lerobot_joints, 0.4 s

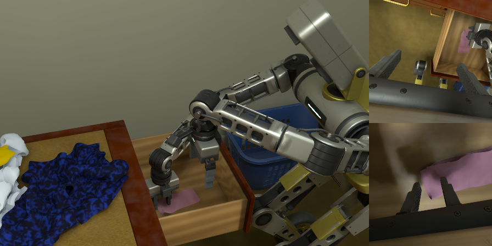R joints 67 9 -80 43 70 -78 -66, 565 -109 574, -1 0 -100, -99 -16 1, 39. L joints 119 19 -105 65 117 -98 45, 518 115 940, 0 0 -100, 0 -100 0, 110. Torso joints 211. Camera 853 943 1802, -25 -74 -62, -95 31 3
{"right_j1.pos": 66.9, "right_j2.pos": 9.0, "right_j3.pos": -79.9, "right_j4.pos": 42.8, "right_j5.pos": 70.1, "right_j6.pos": -78.1, "right_j7.pos": -65.6, "right_grip.pos": 35, "left_j1.pos": 119.3, "left_j2.pos": 19.2, "left_j3.pos": -104.6, "left_j4.pos": 65.5, "left_j5.pos": 116.8, "left_j6.pos": -97.7, "left_j7.pos": 44.5, "left_grip.pos": 100, "t1.pos": 210.9}

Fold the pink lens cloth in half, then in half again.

{"right_j1.pos": 66.7, "right_j2.pos": 6.4, "right_j3.pos": -79.8, "right_j4.pos": 37.3, "right_j5.pos": 70.5, "right_j6.pos": -77.9, "right_j7.pos": -68.4, "right_grip.pos": 35, "left_j1.pos": 119.3, "left_j2.pos": 19.2, "left_j3.pos": -104.6, "left_j4.pos": 65.5, "left_j5.pos": 116.8, "left_j6.pos": -97.7, "left_j7.pos": 44.5, "left_grip.pos": 100, "t1.pos": 211.0}
